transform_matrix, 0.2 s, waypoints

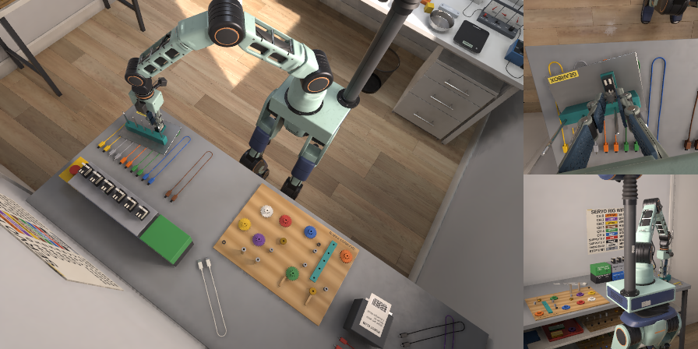R 386 -443 87, 0 0 -100, -21 98 0, 21. Base. Camera 781 187 1173, -39 -14 -91, -56 82 11
matrix: -0.978 -0.208 0.000 0.386 -0.208 0.978 -0.001 -0.443 0.000 -0.001 -1.000 0.087; gripper: 0.021
base: 0.000 0.000 0.000

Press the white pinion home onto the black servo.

matrix: -0.978 -0.208 0.000 0.385 -0.208 0.978 -0.001 -0.443 0.000 -0.001 -1.000 0.084; gripper: 0.011
